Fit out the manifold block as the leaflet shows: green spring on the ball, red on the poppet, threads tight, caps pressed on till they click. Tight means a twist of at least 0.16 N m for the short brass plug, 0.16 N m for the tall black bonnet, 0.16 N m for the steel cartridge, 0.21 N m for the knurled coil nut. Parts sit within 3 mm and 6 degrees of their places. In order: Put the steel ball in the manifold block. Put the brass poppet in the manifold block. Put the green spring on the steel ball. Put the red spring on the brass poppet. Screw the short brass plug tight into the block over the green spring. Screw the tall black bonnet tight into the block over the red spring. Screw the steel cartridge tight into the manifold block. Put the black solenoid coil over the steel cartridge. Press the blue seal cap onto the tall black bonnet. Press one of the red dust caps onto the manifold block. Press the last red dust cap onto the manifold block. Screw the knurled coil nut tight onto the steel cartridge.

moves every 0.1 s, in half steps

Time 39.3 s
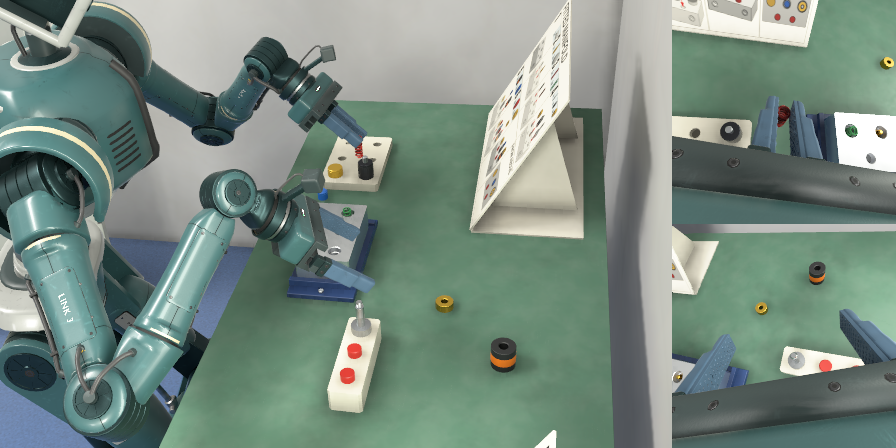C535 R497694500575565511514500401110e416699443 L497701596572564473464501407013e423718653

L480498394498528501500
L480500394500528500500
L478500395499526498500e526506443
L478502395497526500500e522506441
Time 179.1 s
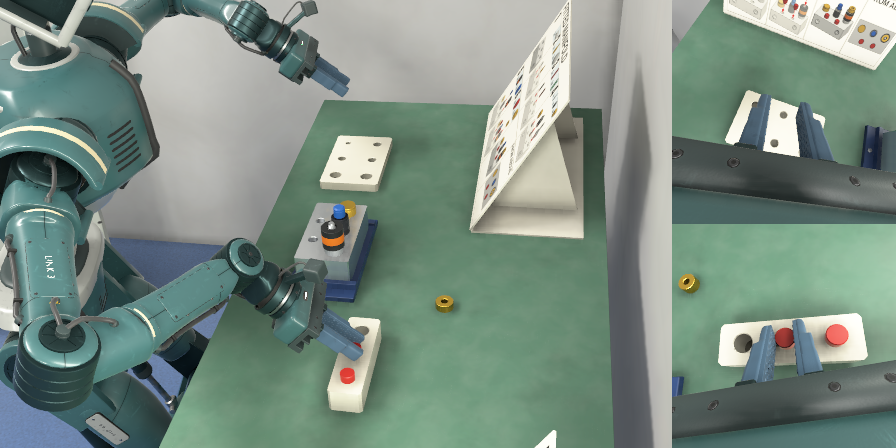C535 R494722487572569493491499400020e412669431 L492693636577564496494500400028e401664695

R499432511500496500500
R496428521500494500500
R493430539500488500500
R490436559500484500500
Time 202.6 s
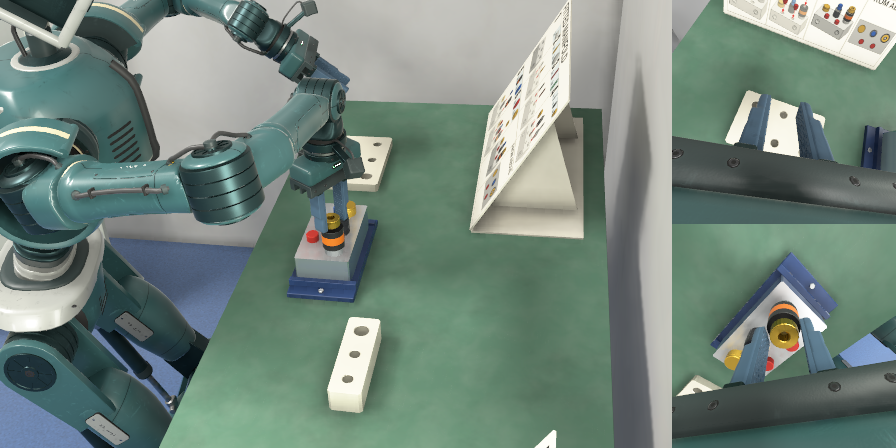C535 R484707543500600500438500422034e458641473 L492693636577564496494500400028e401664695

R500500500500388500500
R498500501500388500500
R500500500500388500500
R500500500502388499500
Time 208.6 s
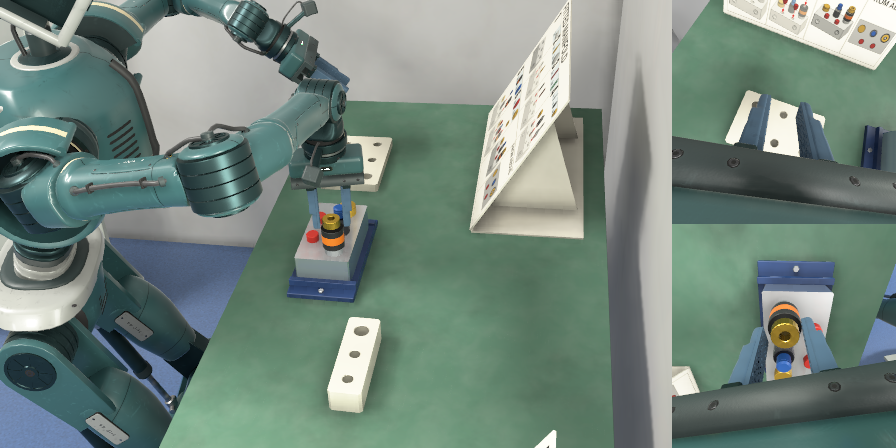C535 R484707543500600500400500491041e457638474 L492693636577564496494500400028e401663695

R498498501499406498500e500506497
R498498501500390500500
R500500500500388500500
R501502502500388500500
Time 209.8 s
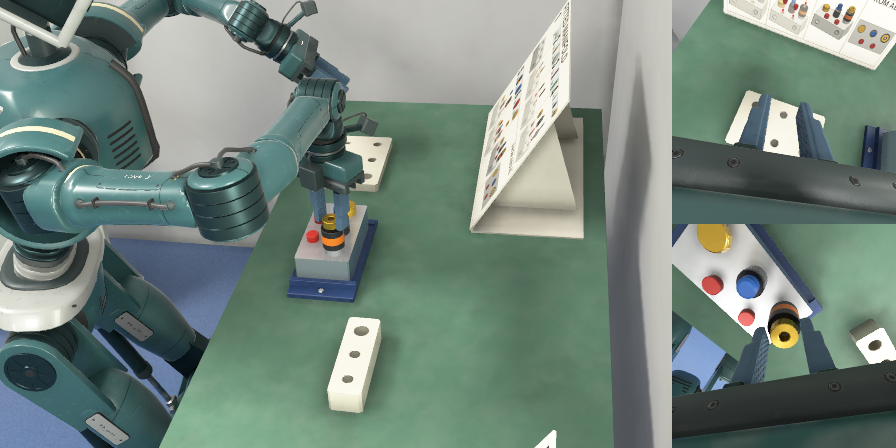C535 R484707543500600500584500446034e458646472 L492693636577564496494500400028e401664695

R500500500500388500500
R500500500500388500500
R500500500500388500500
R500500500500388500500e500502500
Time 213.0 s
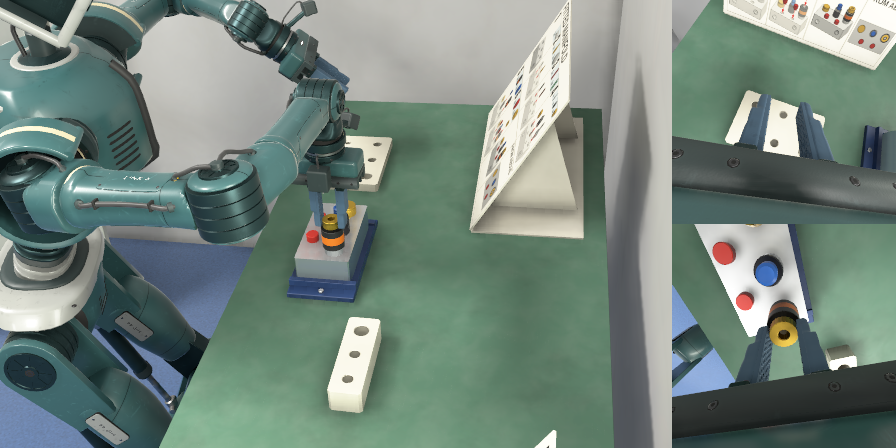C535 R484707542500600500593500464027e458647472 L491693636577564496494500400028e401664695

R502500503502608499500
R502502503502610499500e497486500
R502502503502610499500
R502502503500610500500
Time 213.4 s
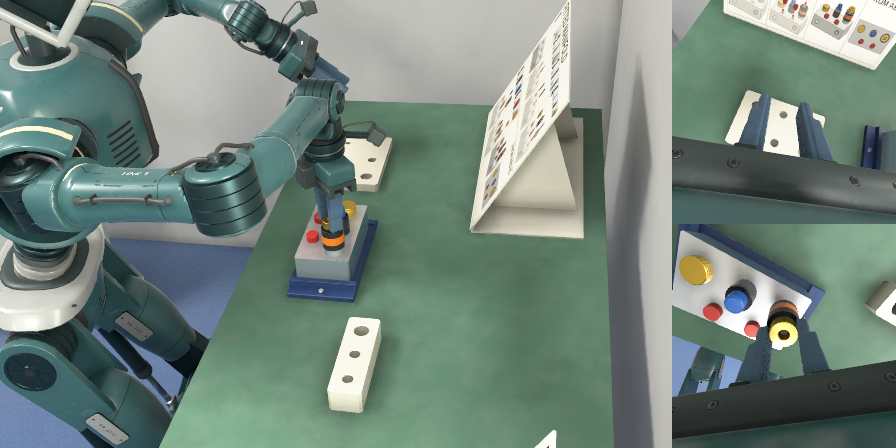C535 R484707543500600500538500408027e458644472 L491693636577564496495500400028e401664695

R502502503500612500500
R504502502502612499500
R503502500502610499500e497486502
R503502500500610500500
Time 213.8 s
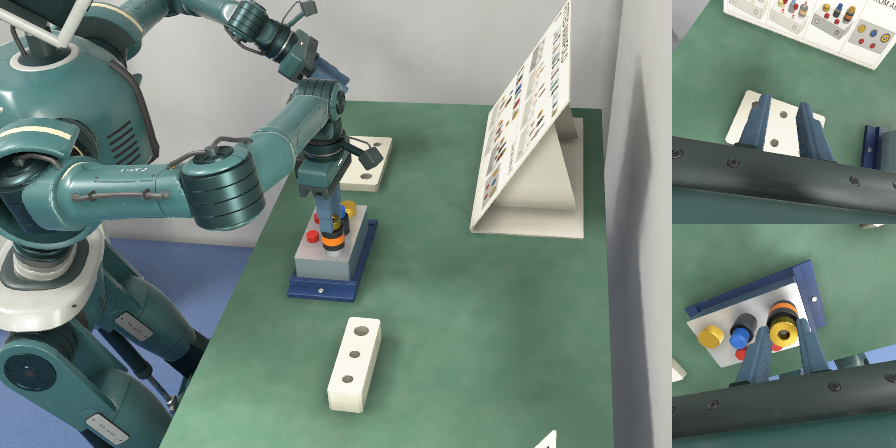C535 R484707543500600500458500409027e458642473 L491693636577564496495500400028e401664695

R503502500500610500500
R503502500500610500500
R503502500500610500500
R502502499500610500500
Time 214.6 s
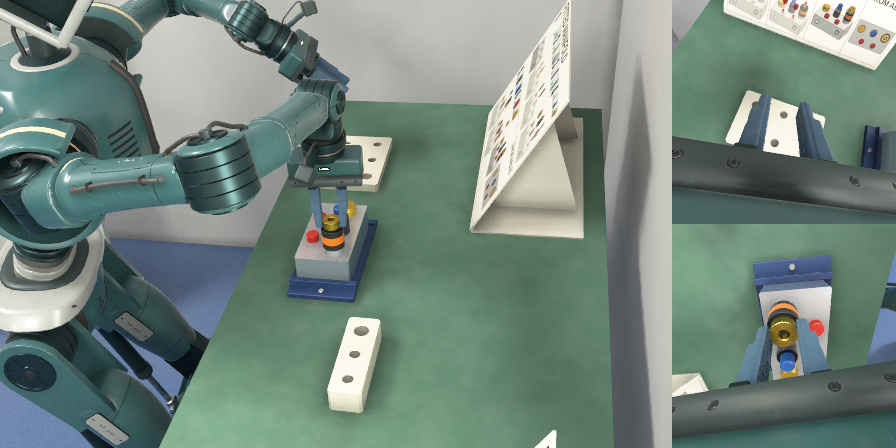C535 R484707543500600501400500507027e457637474 L491693636577564496495500400028e401664695

hold
R502500499500488500515
R500500500500470500507
R500500500500436500500
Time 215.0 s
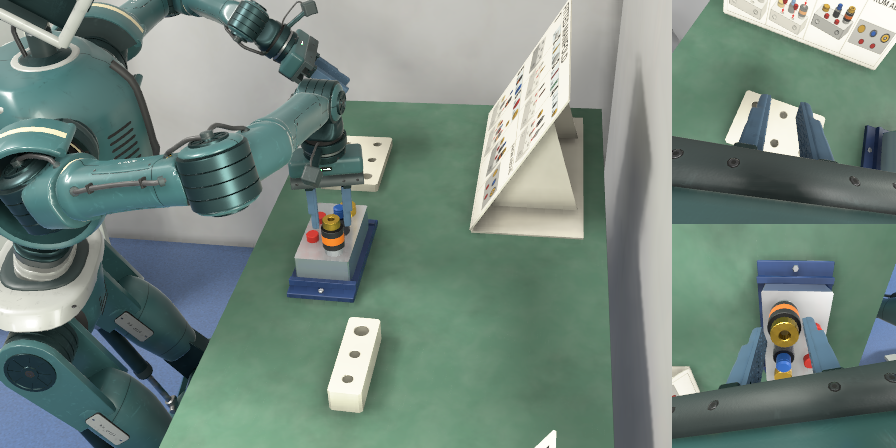C535 R484707543500600501400500491035e457638474 L492693636577564496494500400028e401664695

R500500500499406498500
R501498502499390498500
R498498501500388500500
R500500500500388500500
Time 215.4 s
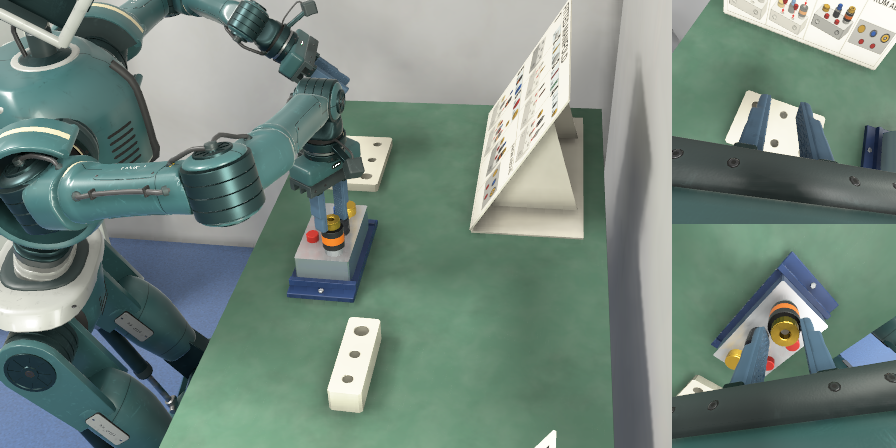C535 R484707543500600500430500429034e458641473 L492693636577564496494500400028e401664695

R500500500500388500500e502508499
R501500502500386500500
R501500502500386500500
R500502500500388500500
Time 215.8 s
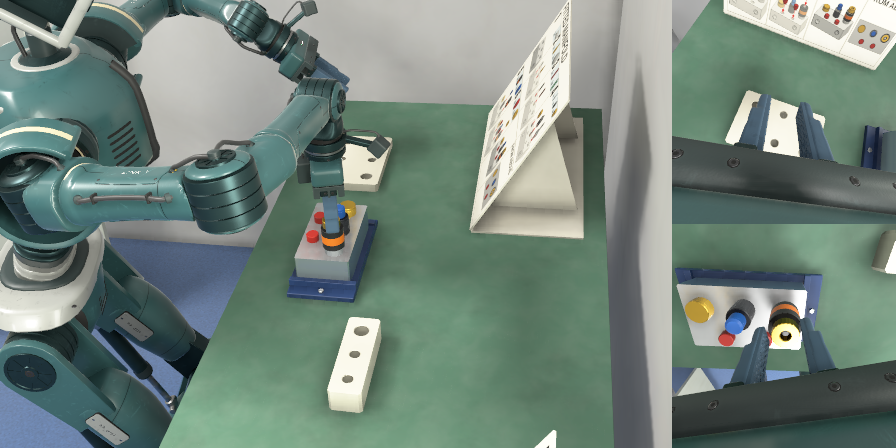C535 R484707543500600500516500401034e458644473 L492693636577564496494500400028e401664695

R500500500500388500500
R500500500500388500500e500504497
R500500500500388500500
R500500500500388500500
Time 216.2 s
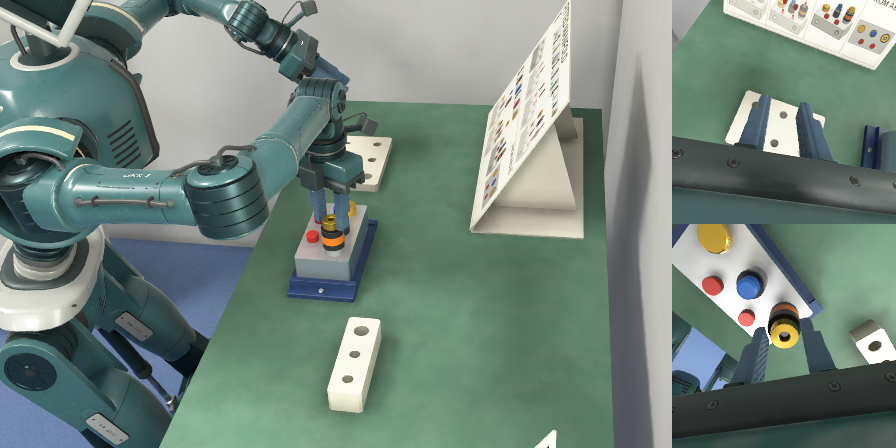C535 R484707543500600500584500446034e458645472 L491693636577564496494500400028e401663695

R500500500500388500500
R500500500500388500500
R500500500500388500500
R500500500500388500500e500502500
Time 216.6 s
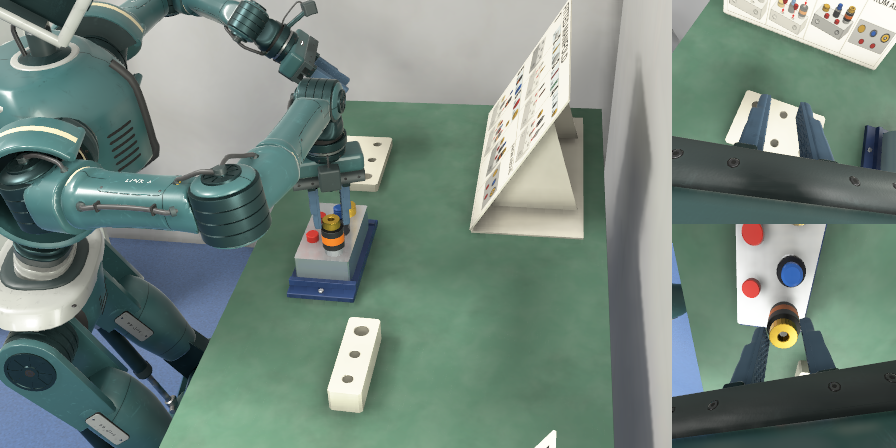C535 R484707543500600500597500526034e459648472 L492693636577564496494500400028e401664695

R500500500500388500500
R500500500500388500500
R500500500500386500500
R500500500500388500500
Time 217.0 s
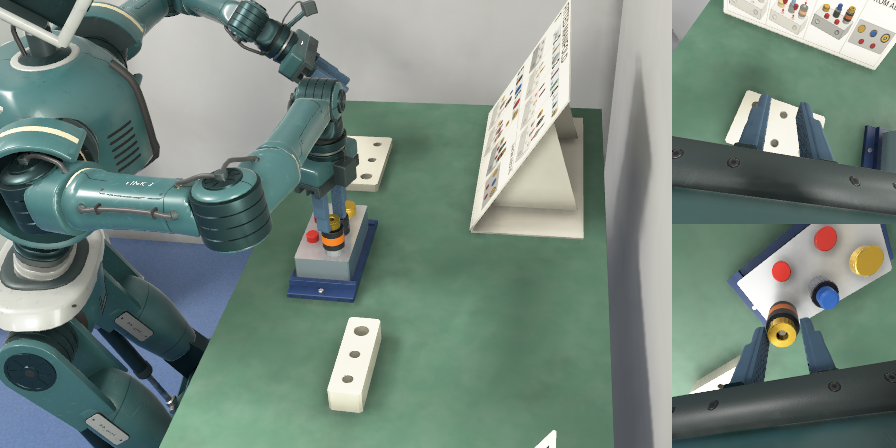C535 R484707543500600500545500589034e459650472 L492693636577564496494500400028e401664695

R500500500500386500500
R500500500500388500500e500502500
R500500500499388498500
R500500500499388498500
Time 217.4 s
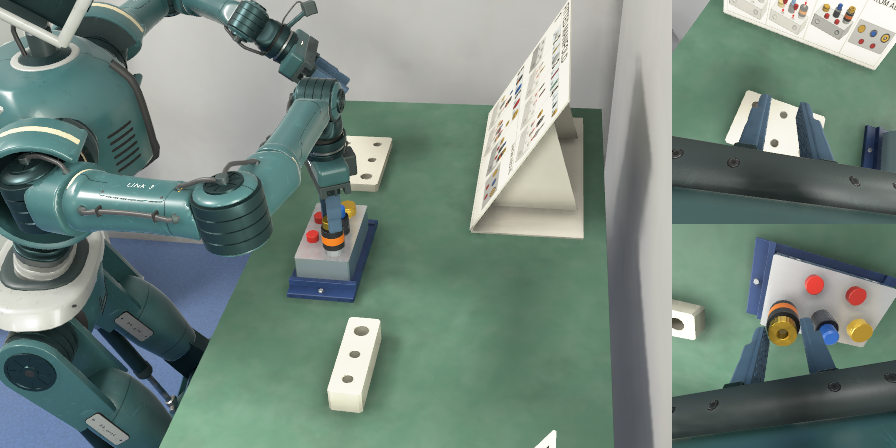C535 R484707543500600500464500593034e459651472 L492693636577564496494500400028e401664695

R500500500500392500500
R500500500500410500500
R500500500500436500481
R500500500500468500500
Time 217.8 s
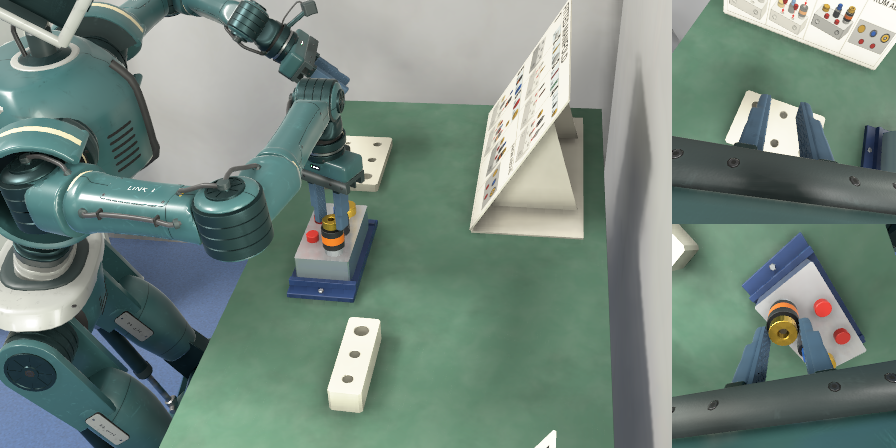C535 R484707543500600501419500558028e459653472 L492693636577564496494500400028e401664695

R500500500500500500500
R500500500500548500500e500488503
R500500500500590500500
R500500500500608500500
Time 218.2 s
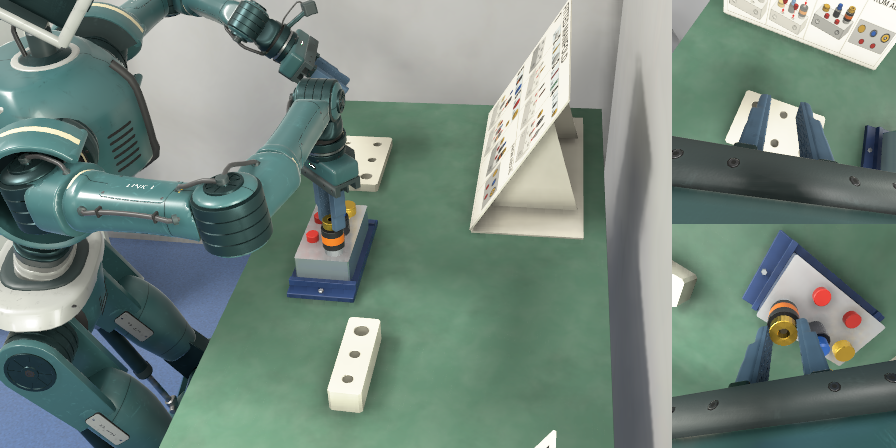C535 R484707543500600500451500587027e459651472 L492693636577564496494500400028e401664695

R498500501500610500500
R498500501501610502500
R498500501501610502500
R498500501500610500500e500488503
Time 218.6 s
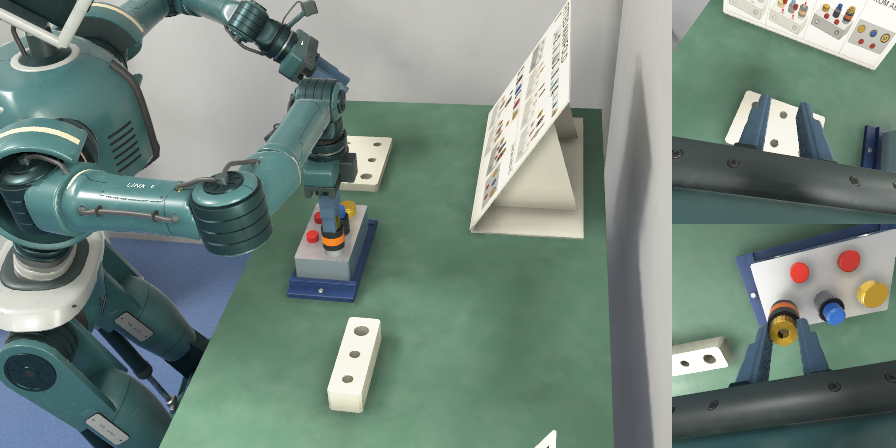C535 R484707543500600500520500598027e459651472 L492693636577564496494500400028e401664695

R498500504502608499500
R498500504503610500500
R498500504503610500500
R498500504503610500500
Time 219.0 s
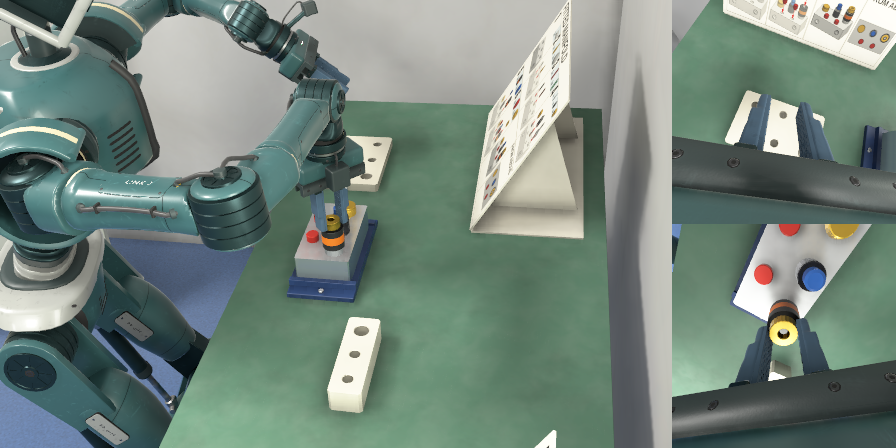C535 R484707542500600500590500544027e459649472 L492693636577564496494500400028e401664695

R499500506502610499500e498488501
R499500506502610499500
R501500504502608499500
R501500504502610499500
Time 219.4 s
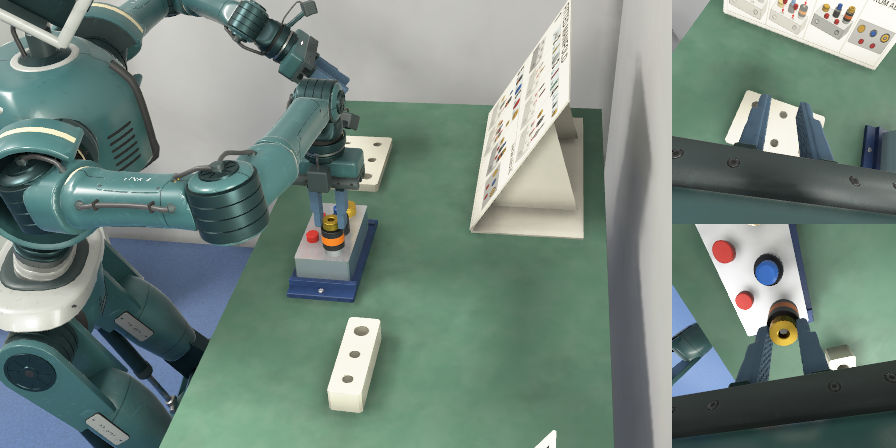C535 R484707542500600499597500475027e459647472 L491693636577564496494500400028e401664695

R502500506502610499500e498488501
R502500506502610499500
R504502505502610499500
R504502505502610499500
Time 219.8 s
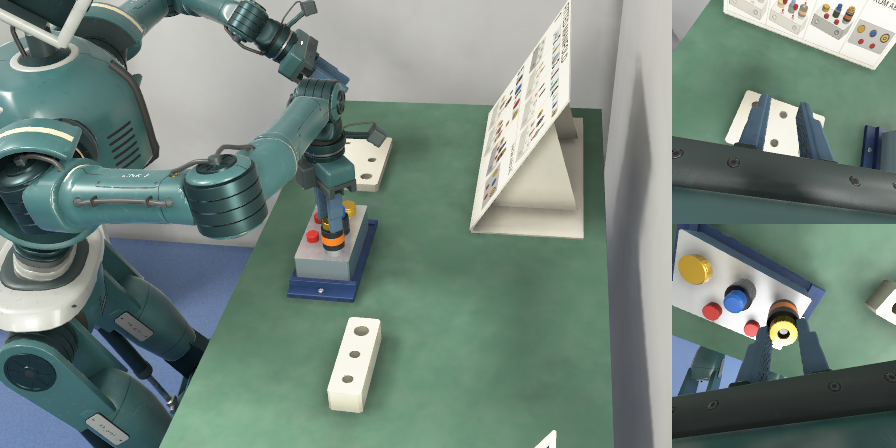C535 R484707543499600500538500408027e458645472 L491693636577564496494500400028e401664695

R504502505502610499500
R504502502500612497500e498484504
R504502502500610497500
R504502502502610499500
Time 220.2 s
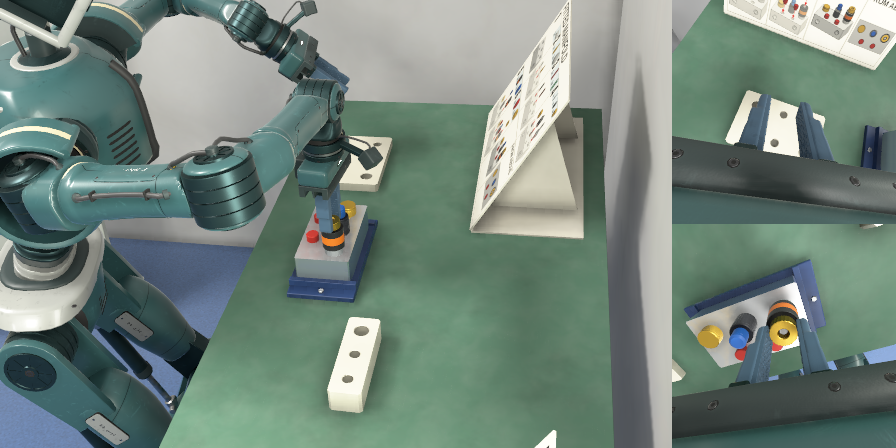C535 R484707543500600500458500409027e458642473 L491693636577564496495500400028e401664695

R504502502502610499500
R503502500500610500500
R503502500500610500500e497484502
R503502500500610500500
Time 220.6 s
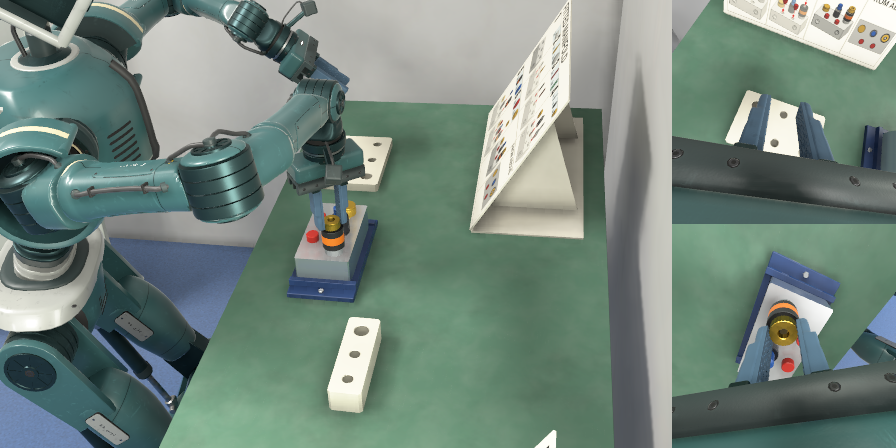C535 R484707543500600501405500468027e458640473 L491693636577564496495500400028e401664695

R502502499500602500500
R502502499500564500500
R502502499500524500500
hold
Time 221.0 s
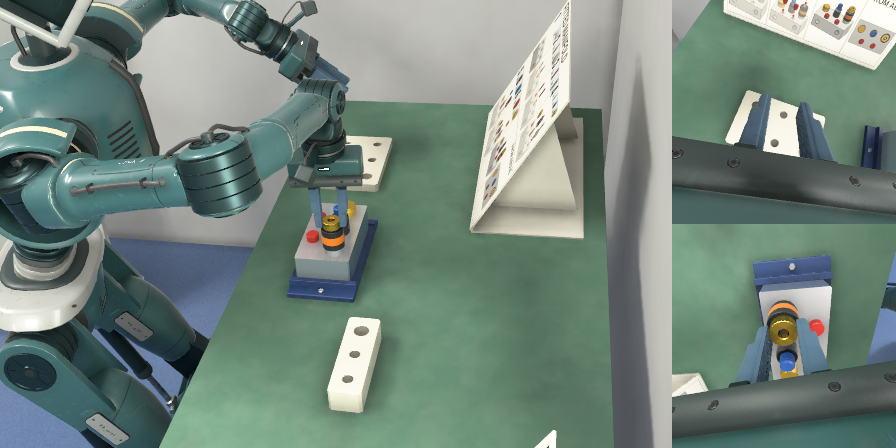C535 R484707543500600501400500507027e457638474 L491693636577564496494500400028e401664695

hold
R502500499500486500515
R502500499500468500507
R500500500500436500500
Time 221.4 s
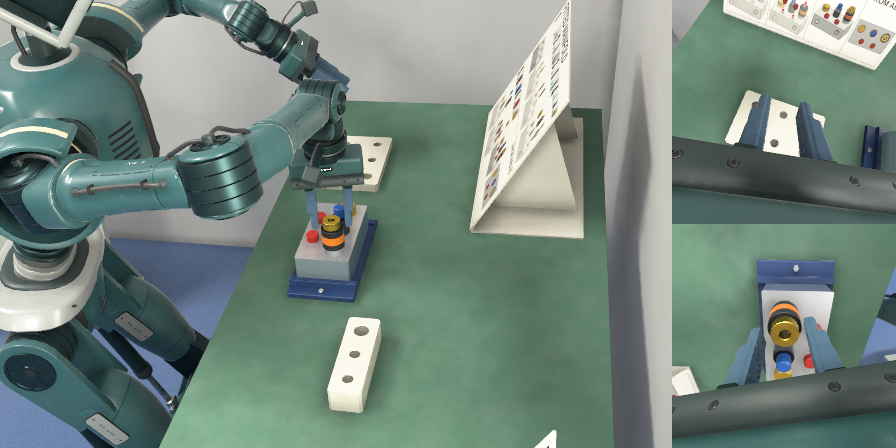C535 R484707543500600501400500491042e457639474 L492693636577564496494500400028e401664695

R498498501499408498500
R500500500499394498500e502508499
R500500500500390500500
R500500500500390500500
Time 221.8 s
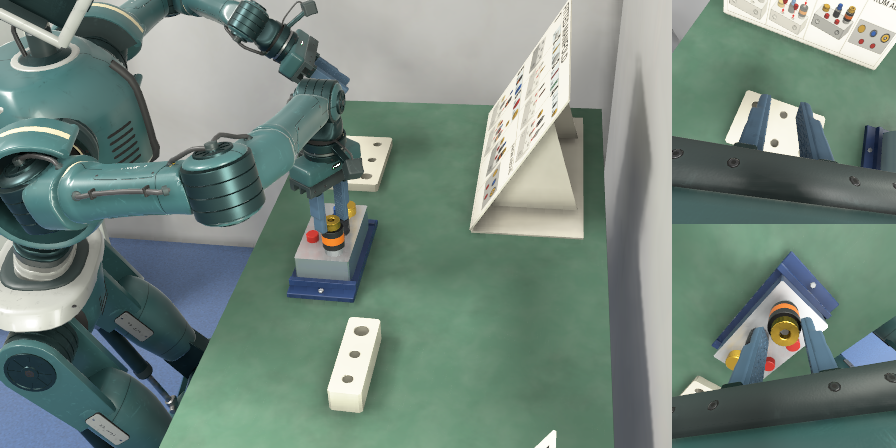C535 R484707543500600500436500423034e458641473 L492693636577564496494500400028e401664695

R500500500500390500500
R500500500500390500500
R501500502500390500500e502506499
R500500500500390500500
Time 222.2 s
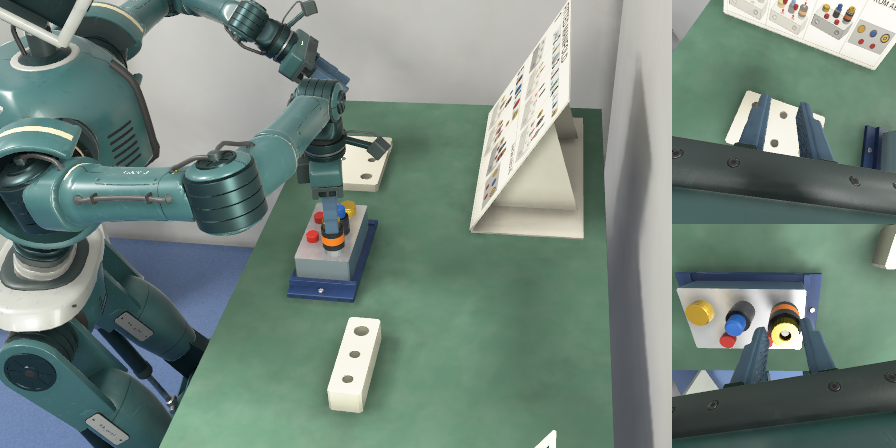C535 R484707543500600500512500401034e458644473 L492693636577564496494500400028e401664695

R500500500500390500500
R500500500500390500500
R500500500500390500500
R500500500499390498500
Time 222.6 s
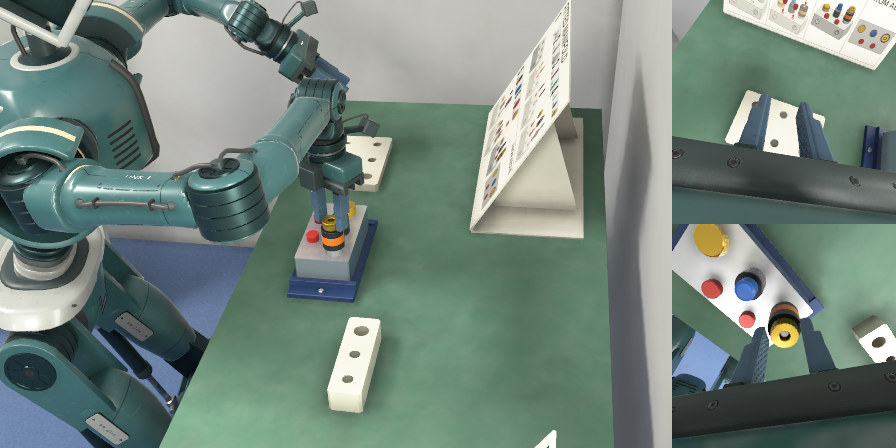C535 R484707543500600500581500442034e459646472 L492693636577564496494500400028e401664695

R500500500500390500500e500502500
R500500500500390500500
R500500500500390500500
R500500500500390500500
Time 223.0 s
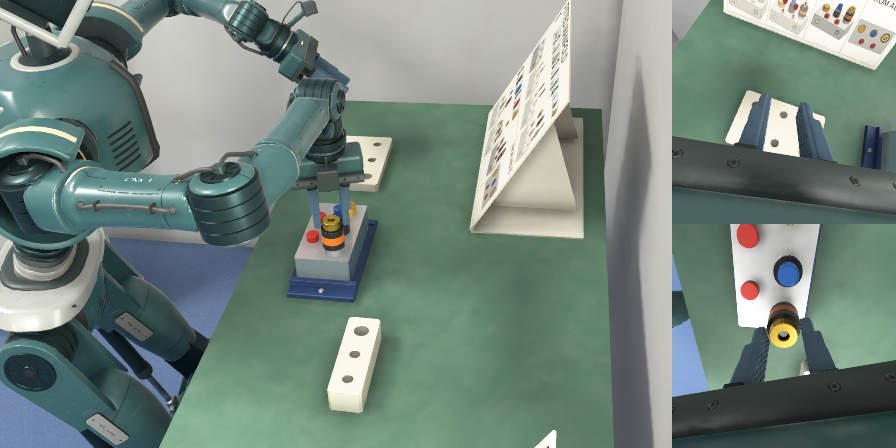C535 R484707543500600500598500520034e459648472 L491693636577564496495500400028e401664695

R500502500500390500500
R501500502500392500500
R500500500500392500500e500500500
R500500500500390500500
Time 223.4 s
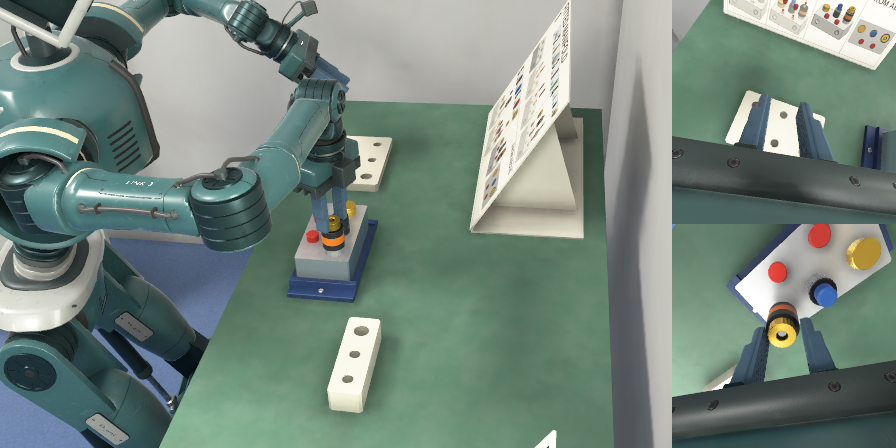C535 R484707543500600500553500585034e459649472 L492693636577564496494500400028e401664695

R500500500500390500500
R500500500500390500500
R500500500499390498500
R500500500499390498500
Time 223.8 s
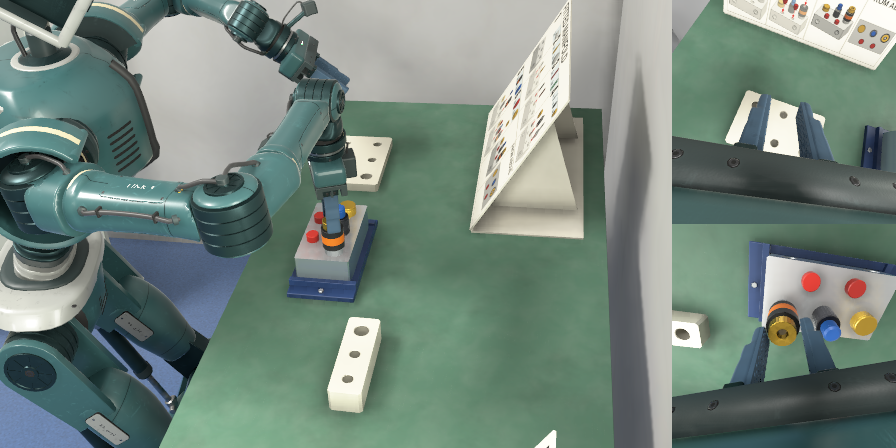C535 R484707543500600500484500599034e459651472 L492693636577564496494500400028e401664695

R500500500500394500500
R500500500500412500500e500500500
R500500500500434500481
hold
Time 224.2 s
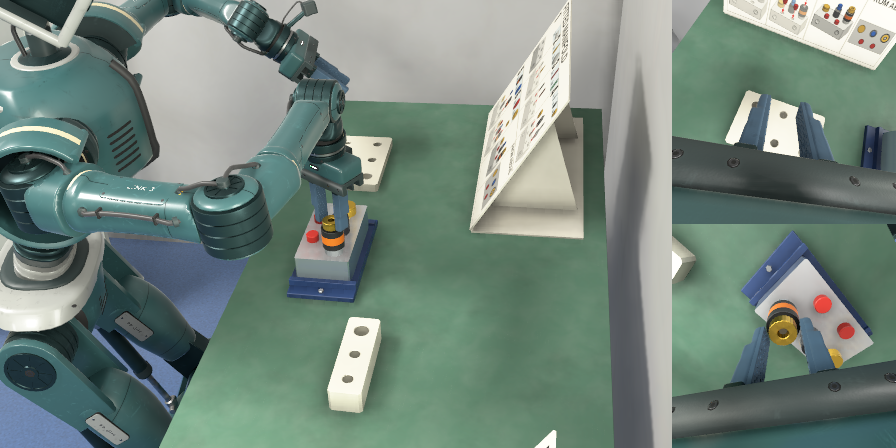C535 R484707543500600501425499566029e459652472 L492693636577564496494500400028e401664695

R500500500500502500500
R498500501500546500500
R498500501500586500500
R498500501500604500500
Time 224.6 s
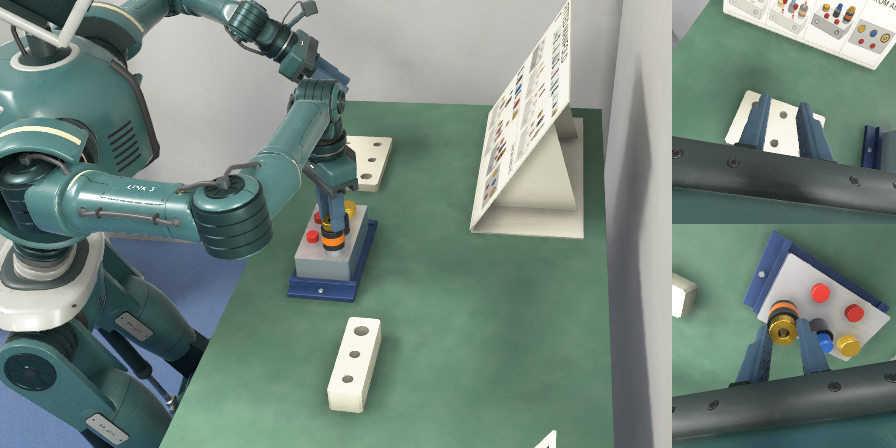C535 R484707543500600500459500591027e459652472 L492693636577564496494500400028e401664695

R498500501500608500500e500488503
R498500501500608500500
R497500502501608502500
R498500504501608502500
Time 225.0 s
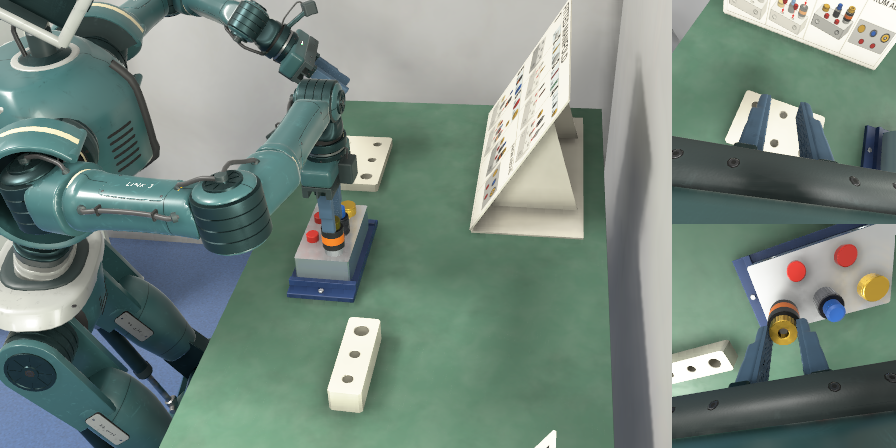C535 R485707542500600500537500593027e459650472 L492693636577564496494500400028e401664695

R498500504501608502500
R498500504502608499500e500490503
R498500504502608499500
R499500506503608500500
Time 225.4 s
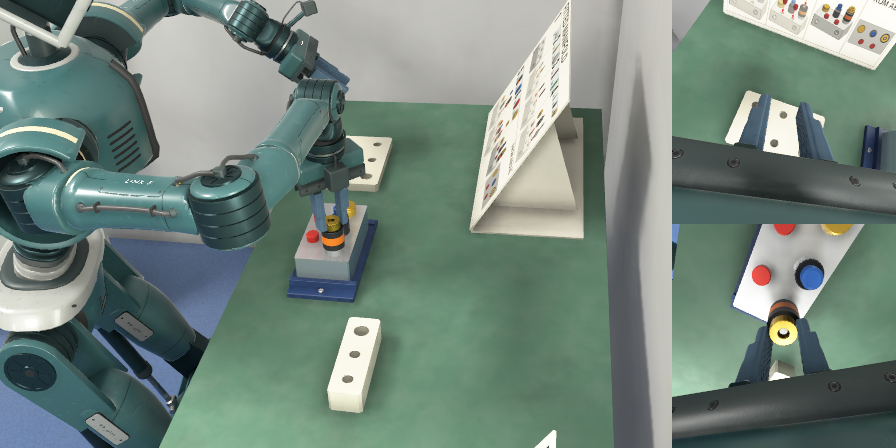C535 R484707542500600499592500539027e459649472 L492693636577564496494500400028e401664695

R499500506503608500500
R499500506503608500500e500492503
R501500507502600499500
R502500506502564499500
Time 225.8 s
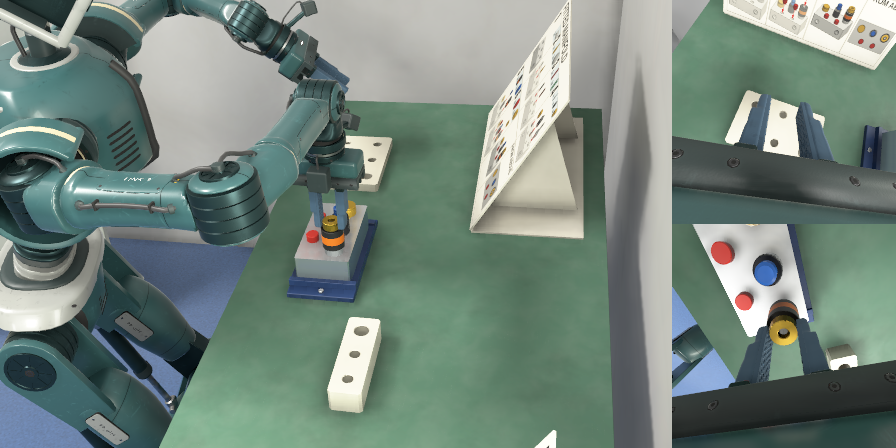C535 R484707542500600499595500467027e459647472 L491693636577564496494501400028e401664695

R502500506502524499500
hold
hold
R502500506502544499500
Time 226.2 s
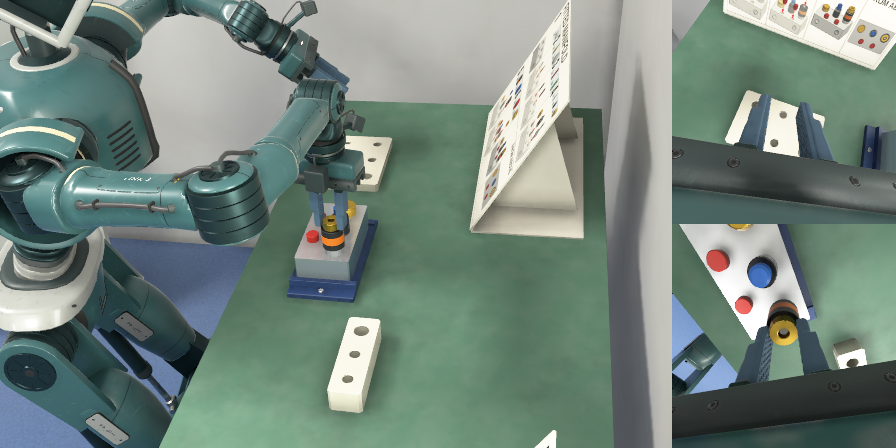C535 R484707542500600499592500460027e459647472 L491693636577564496494500400028e401664695

R502500506502588499500e498490501
R502500506502606499500
R504500505502608499500
R504500505502608499500
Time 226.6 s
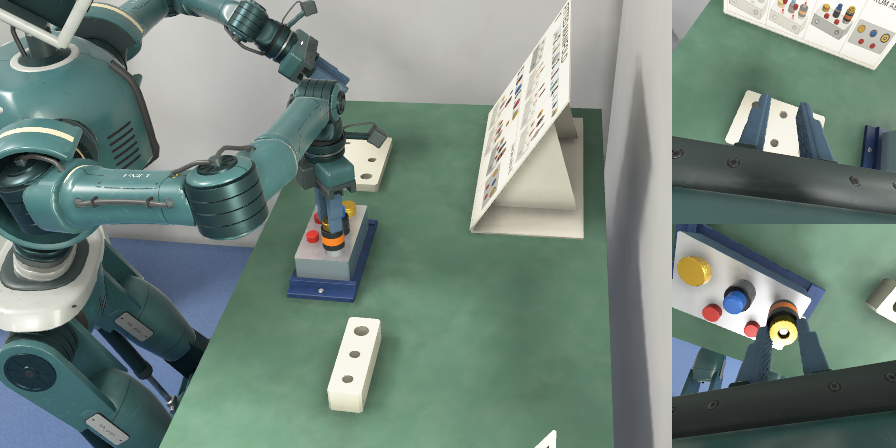C535 R484707543499600500537500407027e458645472 L491693636577564496495500400028e401664695

R504500505502608499500e498488501
R504500505502608499500
R505500503500608497500
R504500502500608497500
